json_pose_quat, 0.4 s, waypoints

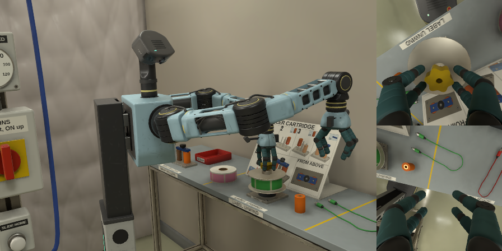R 549 -423 258, 0 0 -100, 50 -86 0, 48, tips 19 -32 131, 19 32 131, -19 33 131, -19 -32 131. L 495 -82 134, 0 1 -100, 24 97 1, 52, tips 18 34 131, 19 -34 131, -19 -34 131, -19 34 131. Base. Camera -214 -1376 583, 28 94 -18, 95 -30 -5
{"right": {"position": [0.549, -0.423, 0.258], "rotation": [0.002, -0.966, -0.260, -0.003], "gripper": 0.048, "thumb": [0.019, -0.032, 0.131], "index": [0.019, 0.032, 0.131], "middle": [-0.019, 0.033, 0.131], "ring": [-0.019, -0.032, 0.131]}, "left": {"position": [0.495, -0.082, 0.134], "rotation": [0.002, 0.122, 0.993, 0.003], "gripper": 0.052, "thumb": [0.018, 0.034, 0.131], "index": [0.019, -0.034, 0.131], "middle": [-0.019, -0.034, 0.131], "ring": [-0.019, 0.034, 0.131]}, "base": [0.000, 0.000, 0.000]}

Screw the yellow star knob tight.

{"right": {"rotation": [0.001, -0.966, -0.260, -0.006], "ring": [-0.019, -0.033, 0.131]}, "left": {"position": [0.494, -0.083, 0.134], "rotation": [0.001, 0.347, 0.938, 0.003], "gripper": 0.019, "thumb": [0.018, 0.021, 0.131], "index": [0.019, -0.018, 0.131], "middle": [-0.019, -0.018, 0.131], "ring": [-0.019, 0.018, 0.131]}, "base": [0.000, 0.000, -0.001]}
